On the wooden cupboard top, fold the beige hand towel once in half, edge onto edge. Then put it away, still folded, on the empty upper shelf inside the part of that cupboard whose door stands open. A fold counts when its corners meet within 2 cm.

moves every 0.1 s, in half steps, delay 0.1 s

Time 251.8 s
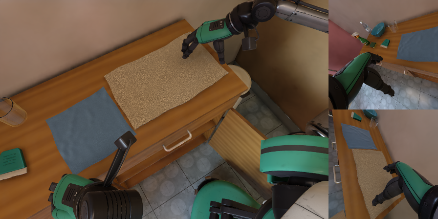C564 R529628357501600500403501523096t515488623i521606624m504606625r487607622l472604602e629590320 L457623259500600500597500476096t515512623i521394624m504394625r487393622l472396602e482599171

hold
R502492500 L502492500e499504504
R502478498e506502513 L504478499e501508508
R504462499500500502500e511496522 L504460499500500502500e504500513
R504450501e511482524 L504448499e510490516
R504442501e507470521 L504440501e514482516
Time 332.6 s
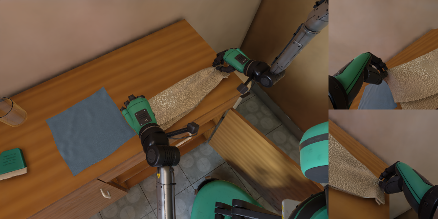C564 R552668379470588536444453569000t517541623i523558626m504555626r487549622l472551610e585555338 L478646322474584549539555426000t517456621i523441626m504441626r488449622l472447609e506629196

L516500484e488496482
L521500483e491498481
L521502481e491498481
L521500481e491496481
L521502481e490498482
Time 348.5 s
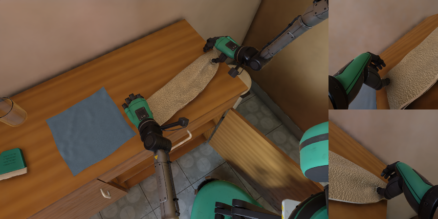C564 R546670396469589535442454567040t515520624i521575625m504575625r487571622l473576609e591561341 L475670334478587543541549423040t515481624i521425625m504426625r488428622l472426610e513621213

R500494502 L500494502498500498500
R500494500498500498500t500497500 L500492500496500497500
R503492496495500495500t500499500 L501490494494500497500
R506486489489498490500t500501500e484470484 L501486490492500497500
R507480479482498485500t500502501 L504482482489500494500
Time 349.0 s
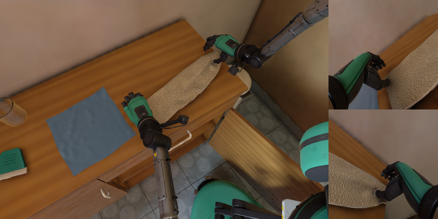C564 R546668396472590532441457568047t515513624i521574625m504575625r487575622l473576609e591558340 L475668334479589541542546421041t515481624i521426625m504425625r488425622l472423609e512618213

R510478473477496479500t500505501 L505480477483500492500
R510476471475496476500t500505500 L506478475481500489500
R512480471475496478500t500504500 L507480477483500490500
R511484477480498483500t500503500 L507484481487500492500
R508490485488498488500 L506490487491500495500
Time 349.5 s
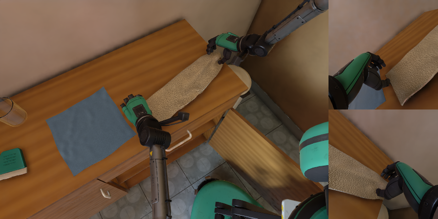C564 R549663388487598513433482572042t515518624i521574625m504575625r487575622l473576609e588546332 L477663328485595528545532416041t515481624i521426625m504425625r488425622l472423609e506612210

R505494495493498493500 L503494494494500497500
L500498498
hold
hold
R494502501503500505500 L504502501
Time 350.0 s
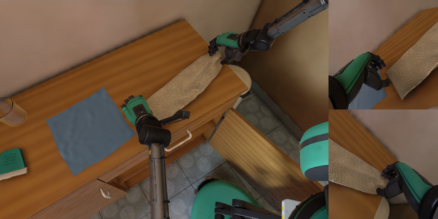C564 R551662386493600507432490573040t515520625i521574625m504575625r487575622l473576609e590544330 L478662326488596524545527415041t515481624i521426625m504425625r488425622l472423609e505611210

R489504507509498507500 L510504503502500502500
R482510512512498512500 L517510508504500503500
R479514517516496514500 L523514509504500503500e512524502
R480518515516496514500 L521518509504500503500
R486520512512498512500 L515518506
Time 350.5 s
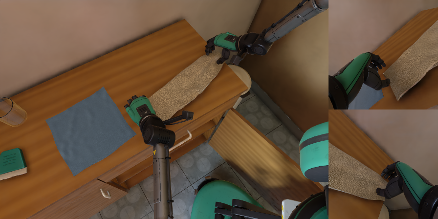C564 R547664389485598515432479570040t515520625i521574625m504575625r487575622l473576609e588548333 L481664327486596526545529416041t515481624i521426625m504425625r488425622l472423609e507613210

R495522505509500507500 L508518503
R498520502505500505500 L504518501
R500520498 L500518500
R500518498502500502500 L498516500
R500514498502500502500 L500512500
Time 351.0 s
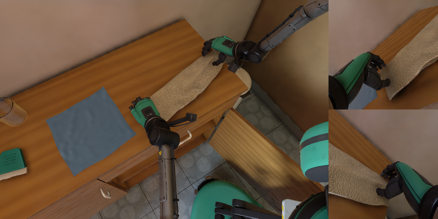C564 R545670391479595521433470567040t515520625i521574625m504575625r487575622l473576609e588555338 L483669328486595527545530416041t515481624i521426625m504425625r488425622l472423609e509616211

R500508500 L500508498
Rt500499500
hold
L500500500
Rt500498500 Lt500500501
hold
R500502500
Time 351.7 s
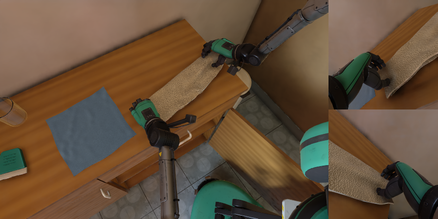C564 R545672391478595522433469567039t515520624i521574625m504575625r487575622l473576609e588557339 L483671328486595527545530416040t515481624i521426625m504425625r488425622l472423609e510617211

L500502502
Rt500498500
Rt500497500 L500502500
hold
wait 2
R505502495 L500502498
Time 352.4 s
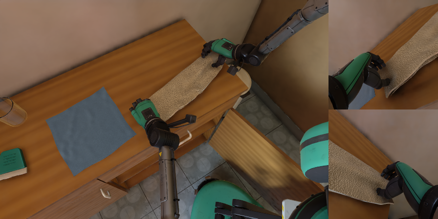C564 R545672391478595522433469567040t515520624i521574625m504575625r487575622l473576609e589557339 L483671328486595527545530416040t515480625i521426625m504425625r488425622l472423609e510617211

R508502489 L501502496502500500500
R513504480502502502500 L503502490t500501499
R516506472t500496501 L506502487
R521506467 L506504483502500502500t500503499
R523508463500502500500 L506506483t500504500
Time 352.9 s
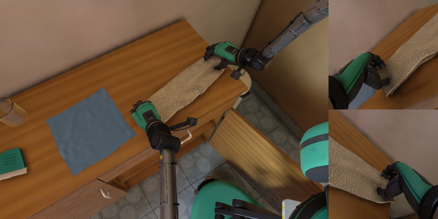C564 R548672386477595523434468567038t515522624i521574625m504575625r487575622l473576609e589556339 L484671326485595528545531416038t515479624i521426625m504425625r488425622l472423609e508618209

R524510461502502502500t500493501 L508506483
R524512461502502502500 L506506483t499505501
R523514463t500490501 L506506483502500500500
R523514463500504500500t500487501 L506508483t499506501
R524514461t500484502 L508508483t499507502
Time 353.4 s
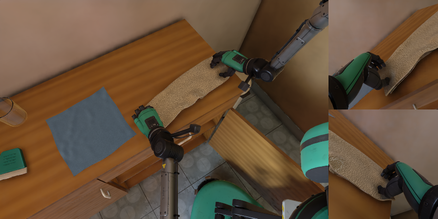C564 R553673377476594525435466568032t515528623i521574625m504575625r487575622l473576609e589555338 L485672322484594529544533417037t515477623i521426625m504425625r488425622l472423609e506621203

R524514459500502502500t500481502 L506508483t499509502
R524516459500502502500t501479502 L506510483500500500500t499510502
R524518459500502502500t501477502 L507510481t499511501
R524518459500502500500t501474503 L509512481500500500500t499512501
R524518459500504500500t501472503 L508512483t500514501
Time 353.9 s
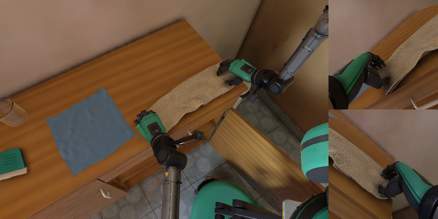C564 R559673368475593527437463569030t515530622i521574625m504575625r487575622l473576609e590556339 L487672317484594530544534417035t515476624i521426625m504425625r488425622l472423609e504623198

R524520461t501469502 L508512483500500502500t500515501
R523520463500502502500t501466502 L506512485t500516501
R518520470t501464502 L504512488500500500500t500516501
R513520480498502500500t501461501 L503512492t499517501
R508520489t501460501
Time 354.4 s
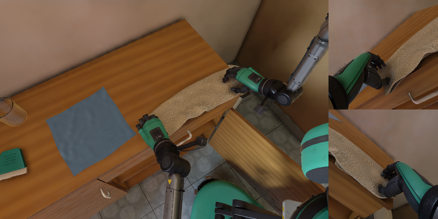C564 R563673360474592530439461569029t515531622i521574625m504575625r487575622l473576609e591558340 L489672313484594531544535417037t515477624i521426625m504425625r488425622l472423609e502625194

Rt501458500 Lt499517501
R505522495t501470502r500498500l500499500 L500514498t499517501
Rt500490502i500497500m500498500r500494500l500495500 Lt499518501
Rt501500500i500494499m500497499 L500514500
Rt501505499i499491498m500495498
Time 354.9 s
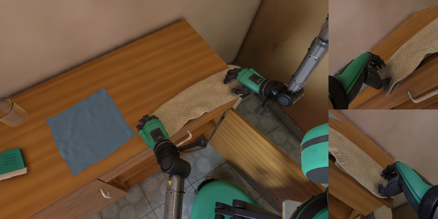C564 R564674359475592529439462570025t516533621i521573625m504574625r487571622l473574609e591558340 L489671313484594531544535417039t515479624i521426625m504425625r488425622l472423609e502625193

Rt500499501i500493499m500495499r500497500l500496500 Lt500518500
Rt500494503i500496500r500496500l500496500
Rt499490504i500499501m500498501r500496500l500496500
Rt499489504r500496500l500497500
Rm500498500r500496500l500497500
Rt499489504l500497500
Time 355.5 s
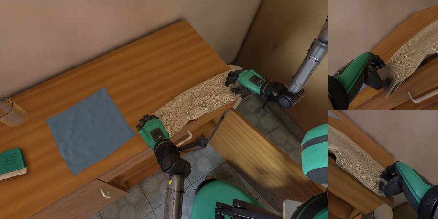C564 R564675359475592529439462570015t516538620i521566625m504569625r487565622l472566609e591559340 L489671313484594531544535417041t515481624i521426625m504425625r488425622l472423609e502625193

Rm500498500
Rt499489504r500498499
R498510502t499488504i500501500
R500508502498500498500 L498514498
R502506500496500497500l500499500 L499514496t500515501
R504504499r500499500 L499512496498498500500
R508502497 L497512494
